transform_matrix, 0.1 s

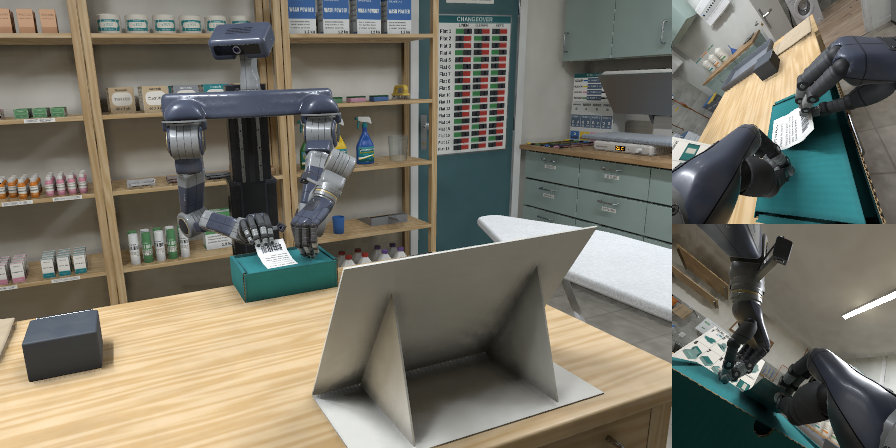R 463 -43 964, 91 7 -40, 40 3 92, 0, tips 16 44 122, 20 54 125, 4 56 126, -13 51 121, -27 53 109. L 510 43 945, 1 -1 -100, -50 87 -2, 0, tips 12 -48 122, 20 -47 124, 4 -49 124, -13 -51 122, -28 -53 109. Base. Camera 1783 -248 1347, -93 27 -25, 29 96 -3
right matrix: -0.079 0.397 0.914 0.463 0.997 0.030 0.074 -0.043 0.002 0.917 -0.398 0.964; gripper: 0.000; thumb: 0.016 0.044 0.122; index: 0.020 0.054 0.125; middle: 0.004 0.056 0.126; ring: -0.013 0.051 0.121; little: -0.027 0.053 0.109
left matrix: -0.865 -0.501 0.014 0.510 -0.501 0.865 -0.012 0.043 -0.006 -0.017 -1.000 0.945; gripper: 0.000; thumb: 0.012 -0.048 0.122; index: 0.020 -0.047 0.124; middle: 0.004 -0.049 0.124; ring: -0.013 -0.051 0.122; little: -0.028 -0.053 0.109
base: 0.000 0.000 0.000

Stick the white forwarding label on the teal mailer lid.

right matrix: -0.079 0.398 0.914 0.464 0.997 0.030 0.073 -0.043 0.002 0.917 -0.399 0.963; thumb: 0.018 0.052 0.119; index: 0.020 0.049 0.123; middle: 0.004 0.054 0.125
left matrix: -0.867 -0.499 -0.003 0.509 -0.499 0.867 -0.002 0.044 0.004 0.000 -1.000 0.938; thumb: 0.019 -0.071 0.109; index: 0.019 -0.034 0.118; middle: 0.005 -0.042 0.121
